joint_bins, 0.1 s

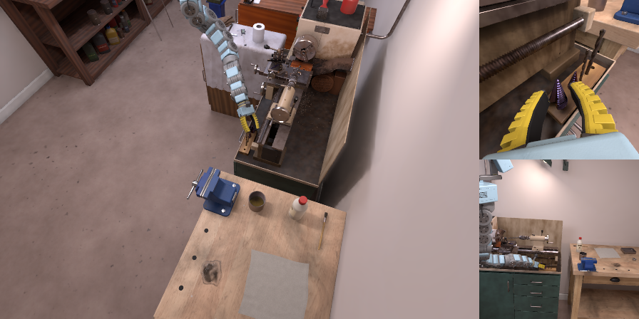R joints 26 -3 -23 21 -24 -8 -42, 685 1 -9, 83 -18 -53, -7 -97 21, 39. Torso joints 577. Base. Camera 1363 -546 1117, -43 29 -86, 56 83 0

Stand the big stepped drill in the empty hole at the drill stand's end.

122 127 127 131 128 126 126 104 128 128 128 128
